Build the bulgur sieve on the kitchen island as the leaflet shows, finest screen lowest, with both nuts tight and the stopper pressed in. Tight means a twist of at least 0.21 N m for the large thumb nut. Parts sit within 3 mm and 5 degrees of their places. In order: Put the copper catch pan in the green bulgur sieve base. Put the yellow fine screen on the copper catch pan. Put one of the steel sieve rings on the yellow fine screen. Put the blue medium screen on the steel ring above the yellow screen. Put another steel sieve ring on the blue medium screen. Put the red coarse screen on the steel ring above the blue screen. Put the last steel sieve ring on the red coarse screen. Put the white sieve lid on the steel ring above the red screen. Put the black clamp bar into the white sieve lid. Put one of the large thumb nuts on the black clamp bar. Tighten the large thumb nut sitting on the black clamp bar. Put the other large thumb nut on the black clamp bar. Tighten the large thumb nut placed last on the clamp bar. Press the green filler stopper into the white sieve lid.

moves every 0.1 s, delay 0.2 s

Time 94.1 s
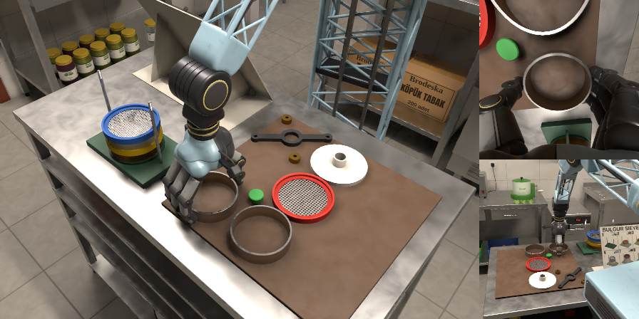C544 R483671399500600500420500441121t500424675i530562678m500568678r470563678e543524460

Rt500504500i500499500m500498500r500499500
Rt500512501i500497500m500496500r500498500
Rt500517502i500494501m500493501r500495501
Rt500520502i500491500m500491501r500492500
Ri500490500r500491500
Rt500519501i500488500m500489501r500489500
Ri500489500
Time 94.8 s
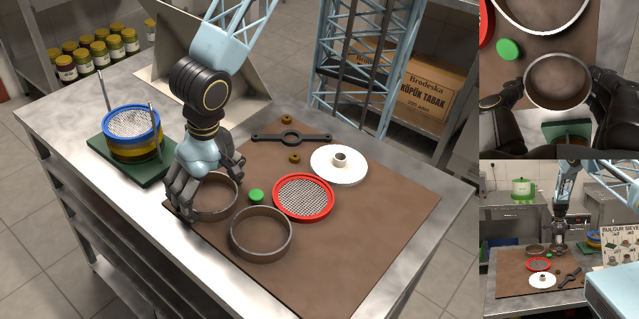C544 R483671399500600500420500441117t500426675i530560678m500567678r470561678e543524460

Rr500490500
hold
R500497500
R500492500
R500485500
R500478500
R500471500
R501465501
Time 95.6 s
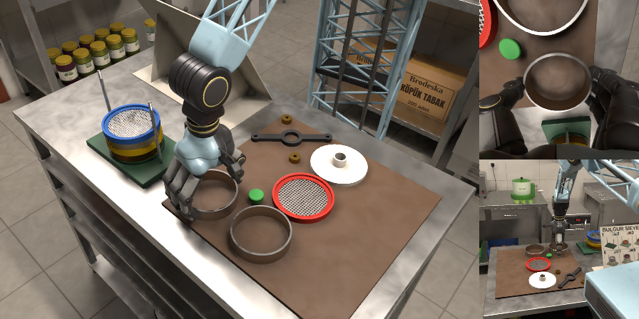C544 R483668399500600500420500441117t500427675i530560678m500567678r470561678e544522461

R499459502
R497454503
R492453507500501500500
R488454511501503500500
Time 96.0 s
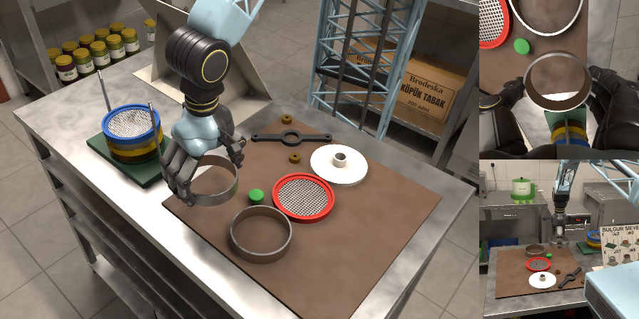C544 R483655400500600499420500441117t500427675i530560678m500567678r470561678e546513464

R484457516501505499500
R482459518501505499500e500478515
R481460520500505500500e500478515
R481459520500505500500e500479516
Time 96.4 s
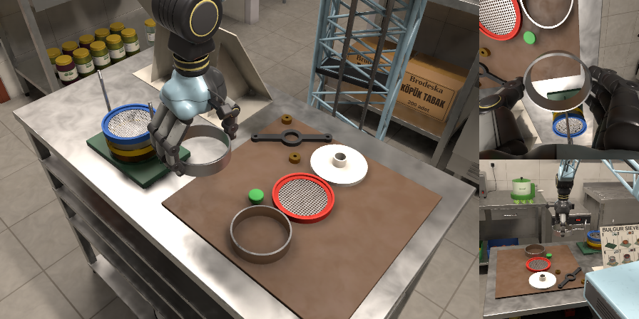C544 R479637404500600500417500444117t500427675i530560678m500567678r470561678e547502470

R479462520500505500500
R476468521501505500500
R472476524501504500500
R469485527
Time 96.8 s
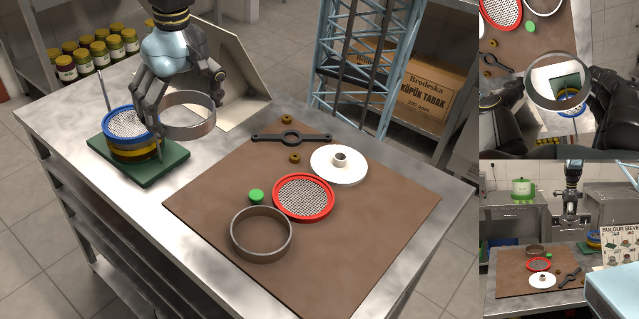C544 R471621411500600499414499449117t500427675i530560678m500567678r470561678e547493477

R466492531500501499500
R464497533500501499500
R463499533
R463499532500501500500
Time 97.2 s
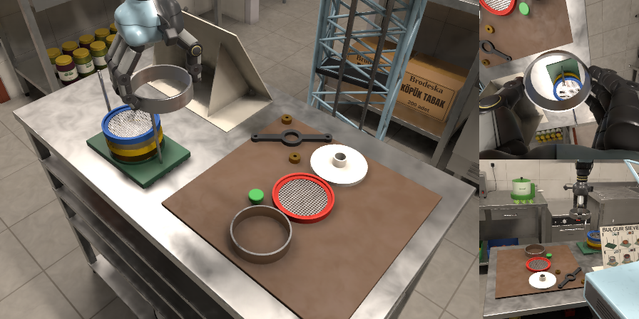C544 R460614422500600500412500453117t500427675i530560678m500567678r470561678e541490482

R464502531500502501500
R467505529
R473513523
R480522516
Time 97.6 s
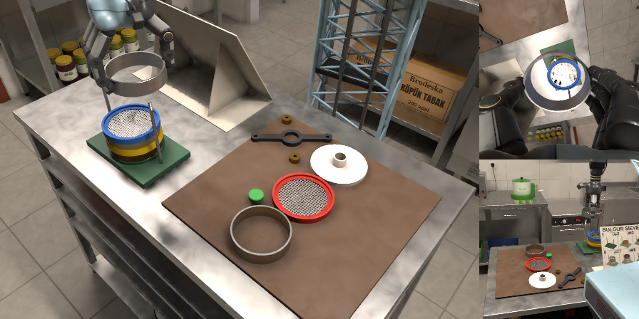C544 R445614435500600500411500454117t500427675i530560678m500567678r470561678e532491488

R488531510e487517494
R495537504
R499537500
R500535499
